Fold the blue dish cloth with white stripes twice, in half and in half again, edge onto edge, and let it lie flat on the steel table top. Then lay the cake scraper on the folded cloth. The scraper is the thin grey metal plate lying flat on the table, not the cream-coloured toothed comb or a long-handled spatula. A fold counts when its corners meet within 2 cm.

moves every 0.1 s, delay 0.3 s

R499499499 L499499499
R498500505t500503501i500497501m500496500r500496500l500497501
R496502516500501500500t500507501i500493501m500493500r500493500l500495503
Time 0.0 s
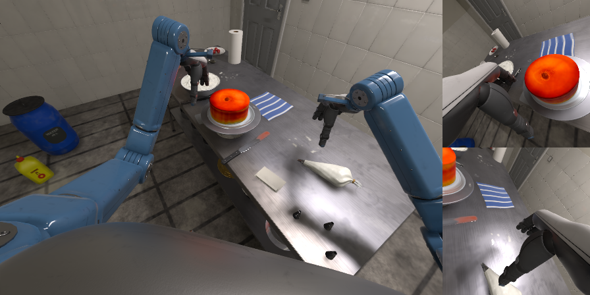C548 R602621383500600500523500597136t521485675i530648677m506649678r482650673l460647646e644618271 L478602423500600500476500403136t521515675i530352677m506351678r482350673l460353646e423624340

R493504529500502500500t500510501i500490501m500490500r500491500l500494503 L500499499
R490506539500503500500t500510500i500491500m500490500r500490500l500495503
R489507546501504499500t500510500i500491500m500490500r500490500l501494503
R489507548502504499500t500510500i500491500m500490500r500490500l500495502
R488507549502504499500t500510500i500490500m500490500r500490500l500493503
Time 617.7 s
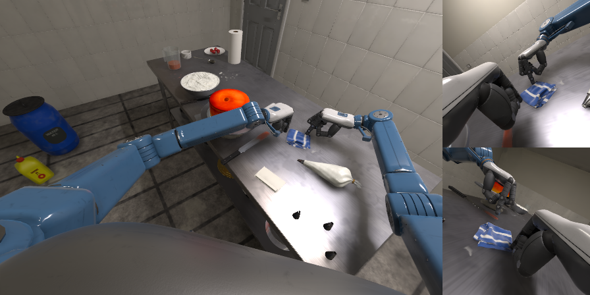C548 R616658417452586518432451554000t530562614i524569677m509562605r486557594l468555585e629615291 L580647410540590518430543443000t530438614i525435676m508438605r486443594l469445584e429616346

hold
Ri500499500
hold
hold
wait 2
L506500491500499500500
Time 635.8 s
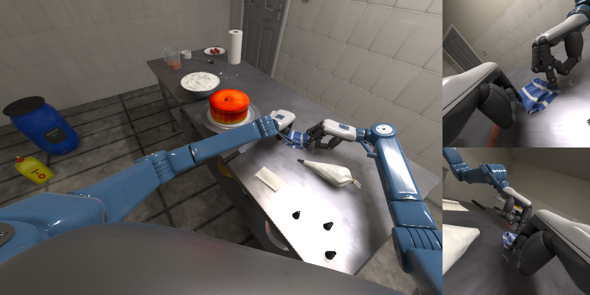C548 R607658397445582516430445546000t530562614i526562675m509562605r486557594l468555585e632629273 L584657412533590527446542427000t530437614i524433677m508438605r486443594l469445584e441628338

Ri501493497 L500483501
L505482510
L508489518
L508500518e515488509
Ri501496498 L505508513
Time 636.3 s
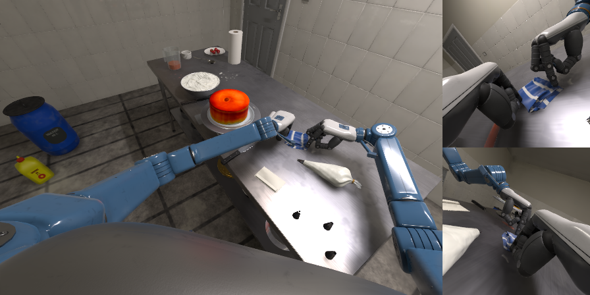C548 R607658397445582516430445546000t530562614i526559673m509562605r486557594l468555585e632629273 L584656412534590527446542427000t530437614i525433676m508438605r486443594l469445584e441628338

L501513506
Ri500497499 L499513501
Ri500498499 L499508499
L499501499i500499500
Ri500498499 L499492499
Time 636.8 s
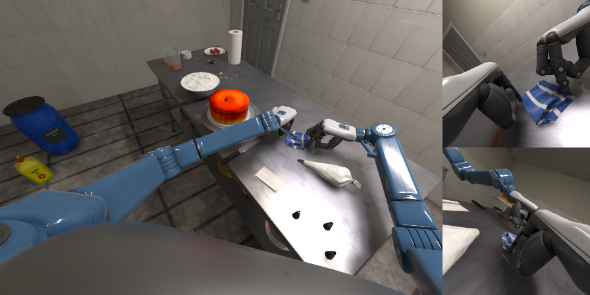C548 R607658397445582516430445546000t530562614i527557672m509562605r486557594l468555585e632629273 L588657420533590527446542427000t530437614i525433676m508438605r486443594l469445584e446624341

Ri500499500 L497484498
L492479494499503501500
Ri500500499 L486478488498506502500
Ri500499499 L480479484497509503500
Ri499501500 L477482481496511503500
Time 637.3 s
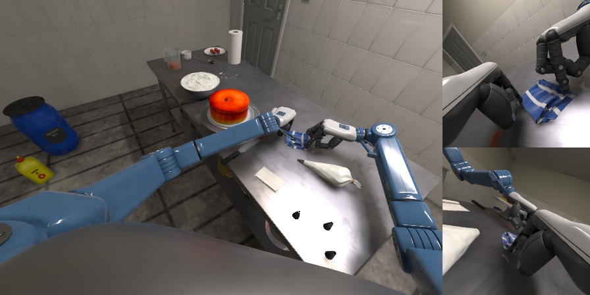C548 R607658397445582516430445546000t530562614i526559673m509562605r486557594l468555585e632629273 L588656419534590527446542427000t530438614i525435676m508438605r486443594l469445584e446625340

Ri500499500 L479486483496510502500e473480513
L485489487497507502500e481483510
Ri500499500 L492494493498504501500
Ri499501500
hold
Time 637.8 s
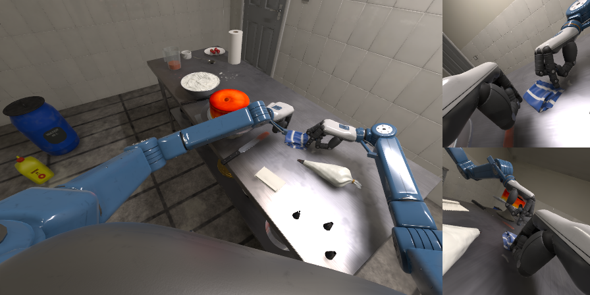C548 R607658397445582516430445546000t530562614i526562674m509562605r486557594l468555585e632629273 L579647411534592519435538434000t530438614i525435676m508438605r486443594l469445584e432617346

Ri500499499 L499499499
R499498499
R499495499
R500491499i500501500
R503483499
